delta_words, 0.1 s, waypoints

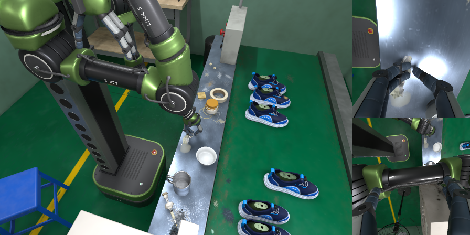R -186 281 468, 0 100 0, 96 0 -29, 126, tips 0 -75 146, 12 74 147, -12 74 147. L 81 913 654, 11 99 -3, 95 -11 -29, 3, tips 0 11 146, 12 -9 146, -12 -8 146. Camera 1680, -1 77 64, 100 1 0

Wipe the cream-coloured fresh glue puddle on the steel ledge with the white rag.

R right 0 L left 5 down 3 near 20 tipleft 1 open 4t500500500i500496502m500496502
